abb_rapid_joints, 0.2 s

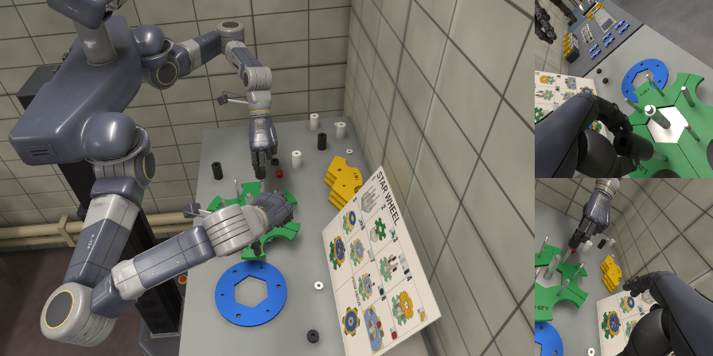R joints 94 76 -69 106 120 -82 -49, 370 -298 314, 10 19 -98, 46 86 21, 96, tips 15 -12 123, 24 106 124, 6 106 126, -10 40 66, -21 39 60. L joints 43 84 -92 113 98 -56 -24, 353 22 219, 0 0 -100, 1 100 0, 25, tips 16 -27 124, 24 -67 125, 6 -67 125, -10 -43 56, -22 -42 51. Torso joints 690. Base. Camera 390 -835 974, -2 72 -69, 100 -5 -7
T_ROB_R: MoveAbsJ [94.3,76.1,-69.3,106.4,120.3,-81.5,-49.0], vmax, fine, tool0;
T_ROB_R: g_MoveTo 96.0;
T_ROB_R: Set_thumb [15.3,-12.2,122.6];
T_ROB_R: Set_index [24.0,106.1,124.1];
T_ROB_R: Set_middle [6.0,105.5,125.7];
T_ROB_R: Set_ring [-9.5,40.0,65.8];
T_ROB_R: Set_little [-21.0,38.9,59.8];
T_ROB_L: MoveAbsJ [42.5,84.4,-91.8,113.4,98.1,-56.1,-23.9], vmax, fine, tool0;
T_ROB_L: g_MoveTo 24.9;
T_ROB_L: Set_thumb [15.8,-27.1,124.3];
T_ROB_L: Set_index [23.8,-67.1,125.0];
T_ROB_L: Set_middle [5.6,-66.9,125.2];
T_ROB_L: Set_ring [-10.2,-43.4,55.6];
T_ROB_L: Set_little [-21.8,-41.7,50.8];
Set_torso [690.5];
Set_base [0.0,0.0,0.0];

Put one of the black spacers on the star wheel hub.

T_ROB_R: Set_thumb [15.2,-12.2,122.6];
T_ROB_R: Set_index [23.9,105.9,123.9];
T_ROB_R: Set_middle [6.0,105.2,125.9];
T_ROB_R: Set_ring [-9.6,40.0,65.4];
T_ROB_R: Set_little [-20.8,38.9,59.7];
T_ROB_L: MoveAbsJ [42.6,83.3,-92.9,113.2,96.9,-55.2,-24.2], vmax, fine, tool0;
T_ROB_L: g_MoveTo 10.1;
T_ROB_L: Set_thumb [16.7,-47.8,118.2];
T_ROB_L: Set_index [22.6,-59.2,123.3];
T_ROB_L: Set_middle [5.5,-55.0,120.4];
T_ROB_L: Set_ring [-10.4,-42.8,55.7];
T_ROB_L: Set_little [-21.3,-41.4,51.2];
Set_base [-0.1,0.1,0.0];
